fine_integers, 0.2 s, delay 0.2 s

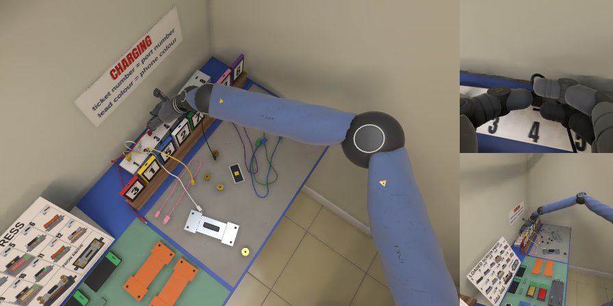R 589 -1171 886, 57 -28 -77, -61 -78 -17, 4, tips 0 -16 159, 15 6 160, -15 15 160. Base. Camera 427 -610 1880, -8 -35 -94, -98 19 1
58943,-117064,88640,27115,-10280,10413,433,0,-1621,15906,1517,592,16004,-1517,1531,16031,0,0,0

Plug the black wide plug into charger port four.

58911,-117043,88715,27105,-10281,10435,0,0,-1117,15597,1517,240,15812,-1517,1145,15882,-3,-3,-4
